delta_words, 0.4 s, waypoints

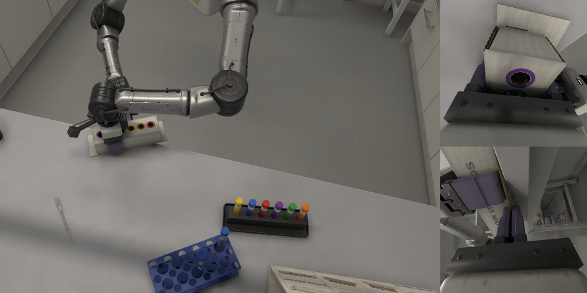R -219 936 723, 30 0 -95, 0 100 0, 2. L -244 915 660, -1 100 1, -32 -1 95, 62. Base. Camera 937, 7 81 58, 100 -8 0

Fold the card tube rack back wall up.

R down 2 away 1 tipaway 0 close 2 L down 9 away 2 tipnear 1 tipright 1 close 5 B500500500
